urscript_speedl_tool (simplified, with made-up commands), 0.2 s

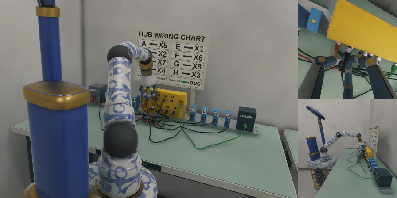R 26 418 1327, 13 96 25, 87 1 -48, 6, tips 0 -15 146, 6 8 143, -5 7 144. Base. Camera 545, 2 31 95, 100 -6 0

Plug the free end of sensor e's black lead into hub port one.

speedl(in_tool([0.021, 0.002, 0.005, 0.00, 0.00, 0.00]), a=5)
rq_move(226)
set_thumb([0.000, 0.000, 0.000])
set_index([-0.006, -0.004, -0.003])
set_middle([0.000, 0.000, 0.000])
set_base([0.000, 0.000, 0.00])
